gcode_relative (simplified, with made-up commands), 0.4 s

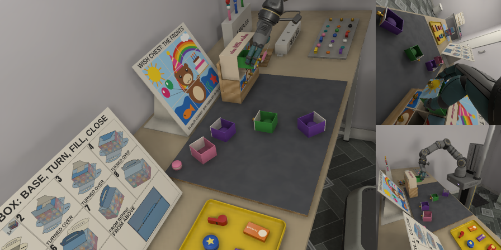R 568 26 168, 38 -5 -93, 13 99 0, 48, tips 13 6 105, 18 66 105, 3 67 105. Base. Camera 311 948 677, 41 -68 -61, -91 -38 -19

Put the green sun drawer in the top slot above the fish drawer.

G91 G1 X1.9 Y-0.2 Z0.2 A0.0 B0.0 C0.0 S33.1
